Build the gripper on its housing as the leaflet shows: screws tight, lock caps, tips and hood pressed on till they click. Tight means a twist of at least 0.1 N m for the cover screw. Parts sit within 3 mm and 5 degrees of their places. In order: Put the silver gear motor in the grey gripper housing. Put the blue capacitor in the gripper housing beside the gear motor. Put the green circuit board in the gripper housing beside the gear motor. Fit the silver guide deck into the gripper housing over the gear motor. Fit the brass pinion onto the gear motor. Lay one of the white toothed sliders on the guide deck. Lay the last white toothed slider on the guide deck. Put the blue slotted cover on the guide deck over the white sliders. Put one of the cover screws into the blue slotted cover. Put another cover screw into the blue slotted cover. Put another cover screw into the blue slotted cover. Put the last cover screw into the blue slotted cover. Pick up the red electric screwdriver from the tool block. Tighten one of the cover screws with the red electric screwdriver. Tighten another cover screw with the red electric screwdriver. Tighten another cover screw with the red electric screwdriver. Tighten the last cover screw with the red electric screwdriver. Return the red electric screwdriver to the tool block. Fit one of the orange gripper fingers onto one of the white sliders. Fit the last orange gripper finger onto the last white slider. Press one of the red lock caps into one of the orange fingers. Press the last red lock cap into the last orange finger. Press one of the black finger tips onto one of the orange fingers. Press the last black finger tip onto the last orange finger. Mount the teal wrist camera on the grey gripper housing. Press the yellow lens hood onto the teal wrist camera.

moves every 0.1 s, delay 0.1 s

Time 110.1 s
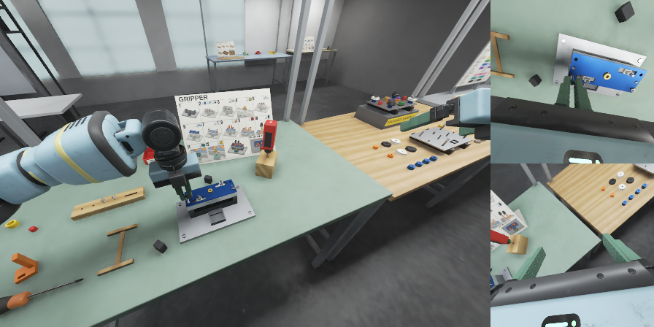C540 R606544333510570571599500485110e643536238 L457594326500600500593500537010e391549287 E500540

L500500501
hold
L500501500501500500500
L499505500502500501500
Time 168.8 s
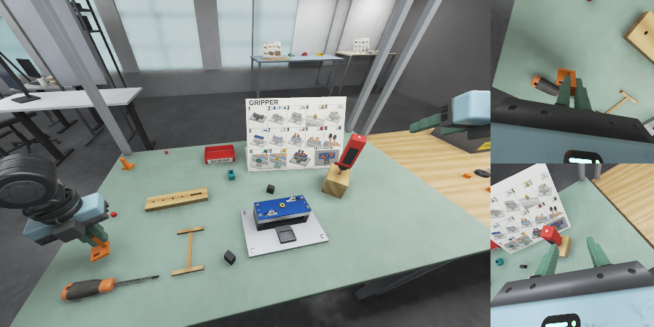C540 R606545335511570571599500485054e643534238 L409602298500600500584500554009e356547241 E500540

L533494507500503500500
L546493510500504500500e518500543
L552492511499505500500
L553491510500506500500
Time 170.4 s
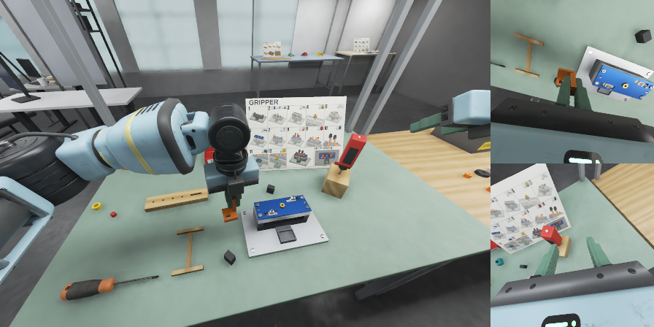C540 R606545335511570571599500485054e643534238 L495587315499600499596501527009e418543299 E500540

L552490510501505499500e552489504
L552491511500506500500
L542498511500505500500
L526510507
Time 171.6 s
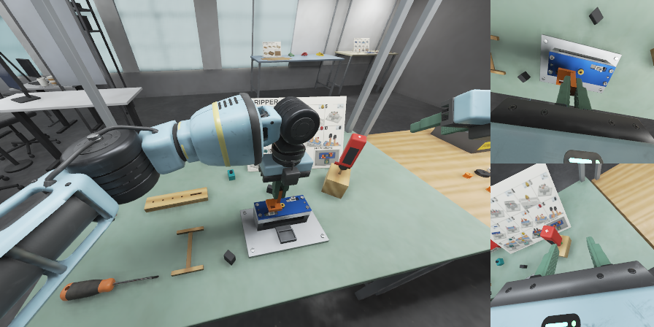C540 R606544335511570571599500485054e643534238 L522587321500600499598500518009e449541300 E500540

L500505501
L500505500
L500504500
L499504500
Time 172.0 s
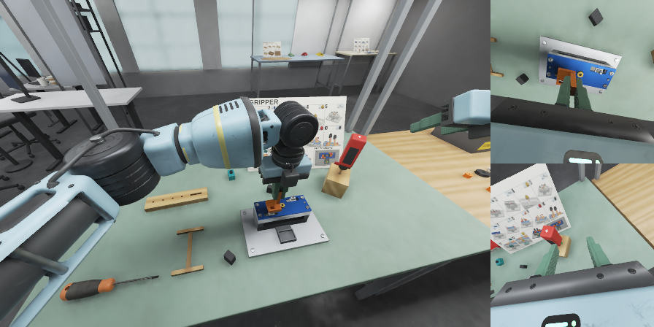C540 R606544335511570571599500485054e643534238 L522589322500600500598500518009e449542300 E500540

L499505500
L500505500
L500505500
hold
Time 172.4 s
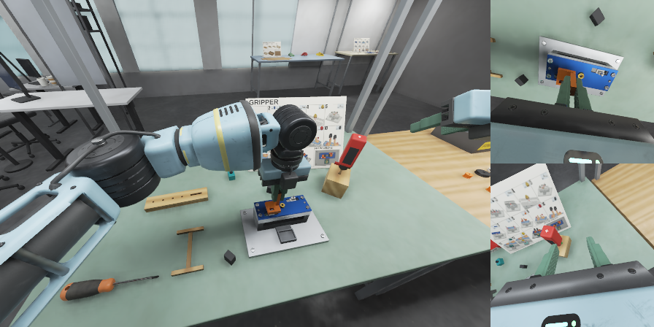C540 R606544335511570571599500485054e643534238 L522591322500600500598500518009e449543300 E500540

hold
L502504501
L504504501
L504504500
L502501500
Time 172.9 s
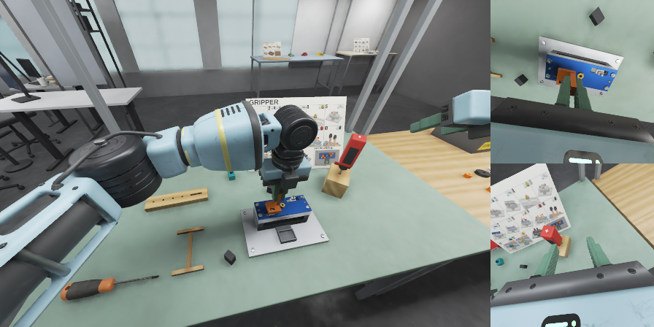C540 R606544335511570571599500485054e643534238 L523592322499600500598501518009e450543300 E500540

L499499500
L497499500
L497500500
hold
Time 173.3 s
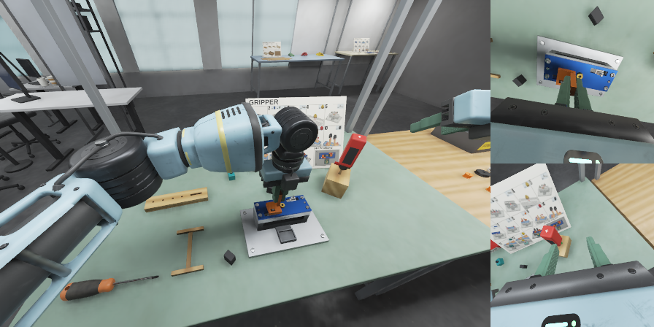C540 R606544335511570571599500485054e643534238 L523592322500600500598500518009e449544300 E500540

hold
hold
L499503499
L499506500499500500500
L499505500
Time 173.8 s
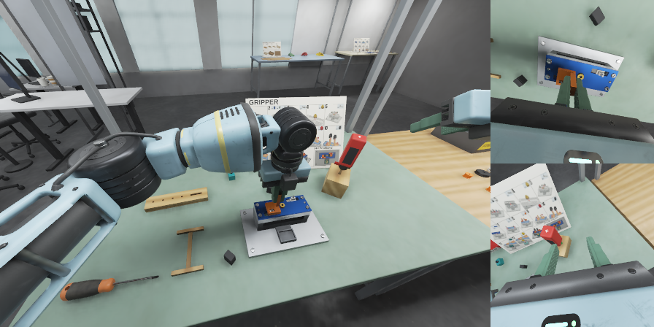C540 R606544335511570571599500485054e643534238 L522593322500600500598500518009e449544300 E500540

L500501500500500500515
L500501500500500500508
hold
hold
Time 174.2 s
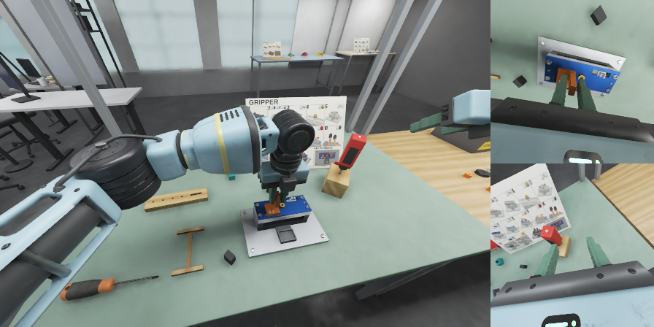C540 R606544335511570571599500485054e643534238 L522594322500600499598500518019e449545300 E500540

hold
hold
L500490500
L500478500e503485500
L499469501e502479499
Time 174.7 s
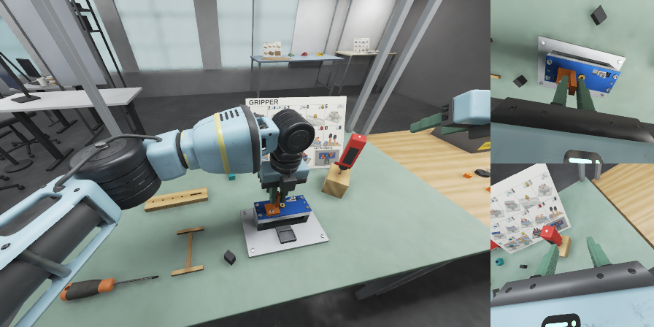C540 R606544335511570571599500485054e643534238 L522592322500600499598500518017e449544300 E500540

L495467502500502500507
L480478506500508500500
L464493510500513500500
L458503512500515500500
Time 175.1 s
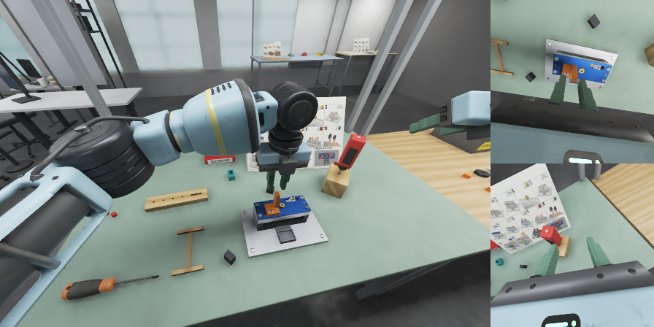C540 R606545335511570571599500485054e642534239 L518580323500600499599501513024e446537300 E500540

L461508511500514500500
L476514506500509500500
L491517502500504500500
L498511501
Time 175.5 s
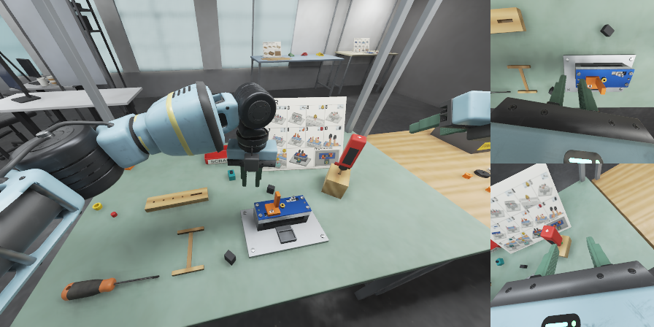C540 R606545335511570571599500485054e643534238 L503584328500600500600500494024e432541301 E500540

hold
L500500500
hold
B501500500
B509502500
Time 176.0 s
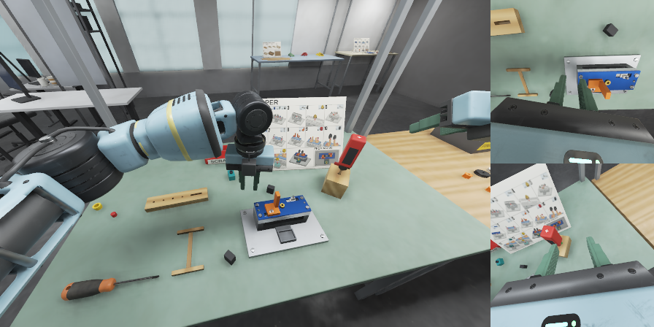C540 R606545335511570571599500485054e643534238 L502586328500600500600500493024e431542301 E500540

B524505500
L499502503 B538508500
B544510500
B540509500
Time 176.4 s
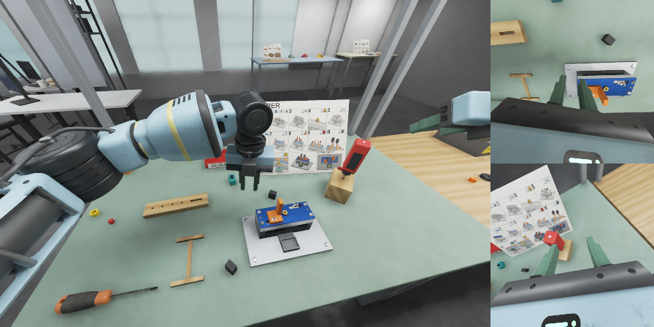C540 R606545335511569571599500485054e643534240 L502586328500600500600500493024e431543302 E500540

B528506499
hold
hold
hold
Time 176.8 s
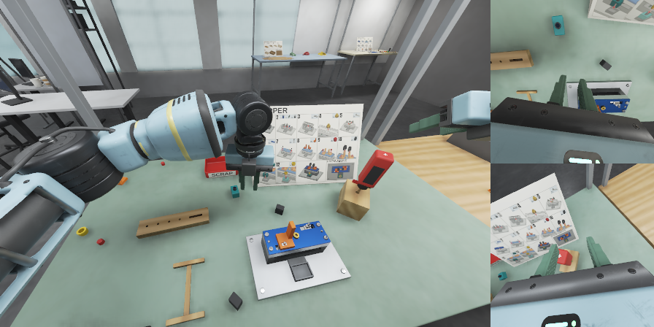C540 R606545335511570571599500485054e643534237 L503587327500600499600500493024e431542300 E500540

hold
hold
hold
hold
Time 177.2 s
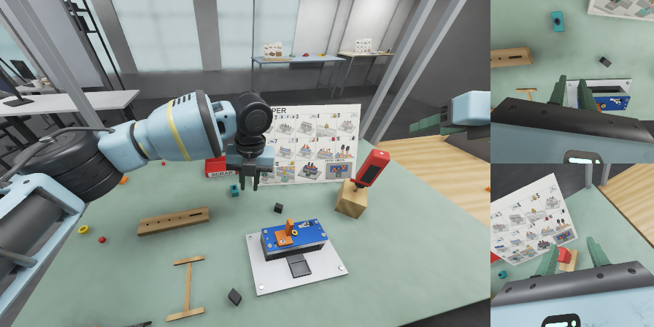C540 R606545335511570571599500485054e643534238 L503587328500600500600500493024e431542301 E500540

hold
hold
hold
L489502504500504500500
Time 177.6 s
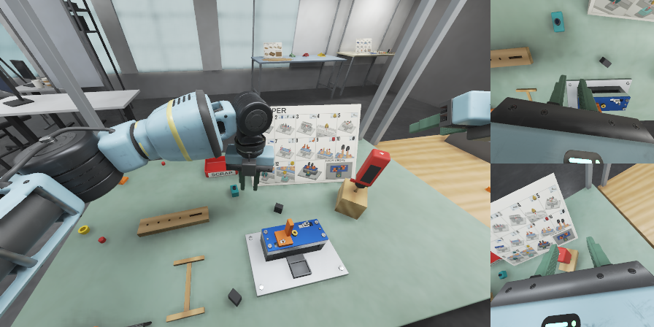C540 R606545335511570571599500485054e643534239 L502586328500600500600500493024e431542301 E500540

L476503507500509500500
L463503512500513500500
L454503515500516500500
L450503516500518500500
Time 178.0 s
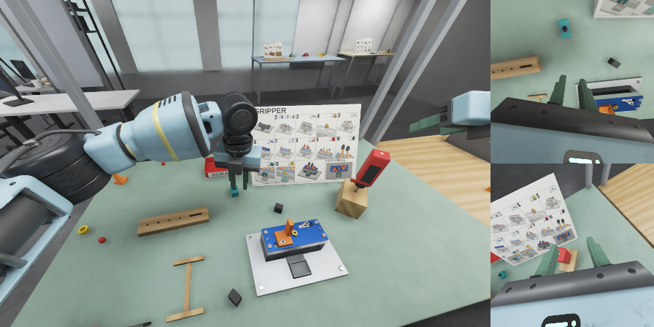C540 R606545335511570571599500485054e643534238 L493587331500600500598500481024e423544300 E500540

L450504516500518500500e464500490
L451504516500518500500
L451504515500518500500
L451504513500519500500
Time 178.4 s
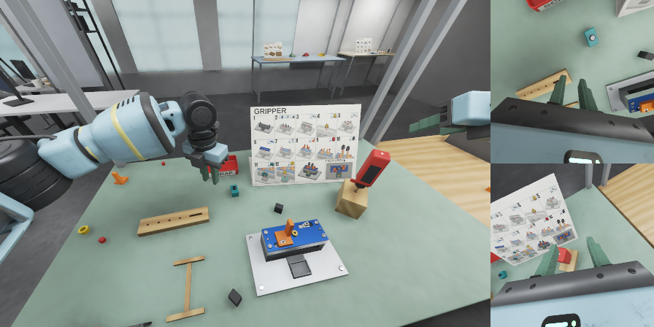C540 R606545335511570571599500485054e643534238 L471589338500600500589500455024e408545296 E500540

L451504512500519500500
L451503514500518501500
L450503515500518501500e479498488
L450504516500518500500e481497489
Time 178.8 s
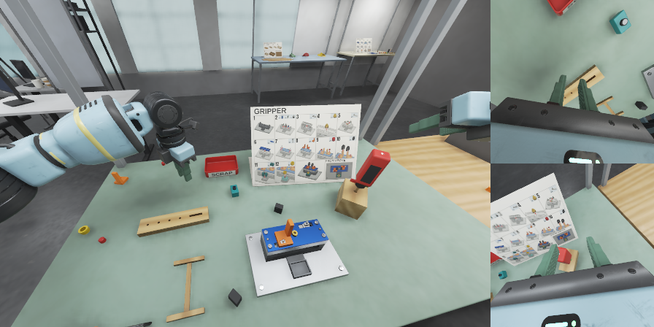C540 R606545335511570571599500485054e643534238 L450591344500600500573500432024e395546290 E500540

L450504516500518500500e483499489
L451503515500518500500e487500491
L451502515501518500500e488499491
L451504515501519500500
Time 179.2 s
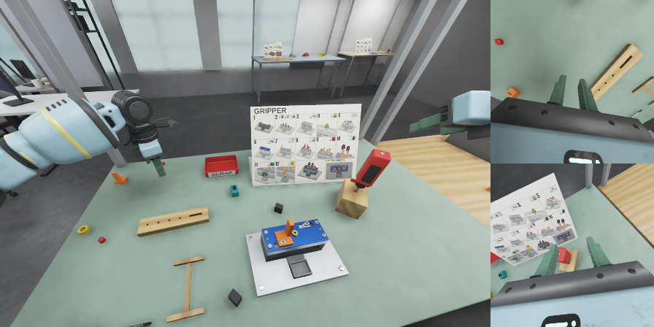C540 R606545335511570571599500485054e643534238 L428592351500600499552499415024e388545286 E500540

L451505515500519501500
L451505515500518501500
L450504514500518500500
L450504514501518500500
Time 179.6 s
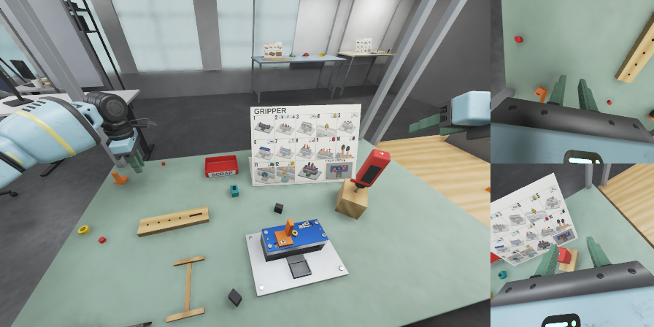C540 R606545335511570571599500485054e643534238 L406594358500600499526499404024e386546284 E500540

L451504514501518501500
L461504512500515501500
L471504510500512500500
L475504509501510500500
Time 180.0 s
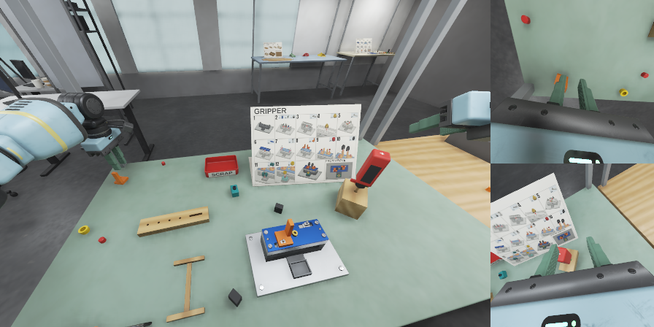C540 R606545335511570571599500485054e643534238 L385596363500600499501499400024e390546287 E500540

L479506507501508501500
L486512505500506501500
L493515503500503501500
L498509502
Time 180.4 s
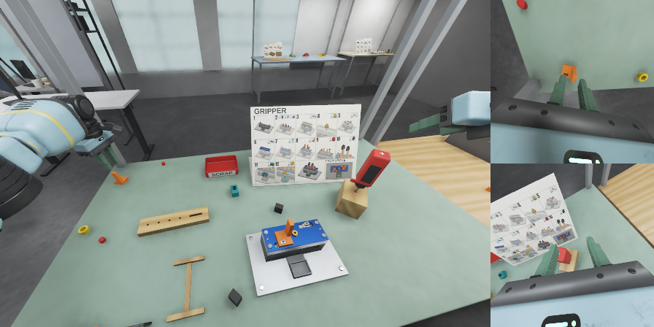C540 R606545335511570571599500485054e643534239 L376600366501600499489499401024e401545293 E500540

hold
hold
hold
hold
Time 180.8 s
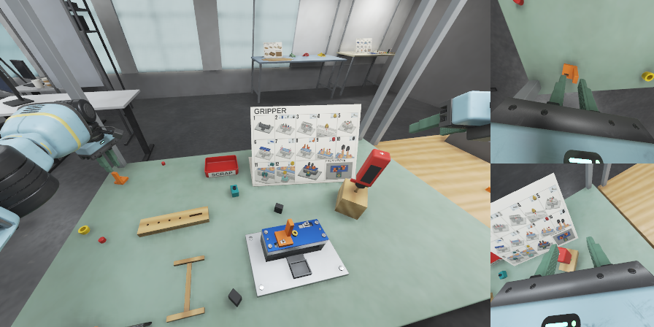C540 R606545335511570571599500485054e643534239 L375602366500600500488500401024e403546294 E500540

hold
L501500500
hold
hold
